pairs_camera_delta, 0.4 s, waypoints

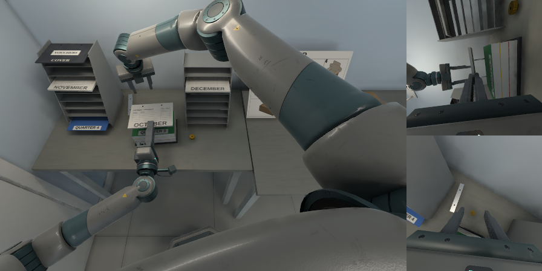R -272 -212 832, -14 23 96, 93 -31 21, 61. L -208 -41 741, -9 -82 56, 0 56 83, 6. Base. Camera 714, 0 -56 -83

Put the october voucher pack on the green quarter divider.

R: position x=+0 y=+0 z=+0 rotation rx=-0.3 ry=-0.7 rz=-0.6 | L: position x=+0 y=+6 z=+8 rotation rx=+0.1 ry=+0.0 rz=+0.0 grip=-5 | base forward=+0 left=+0 turn_left=+0.0
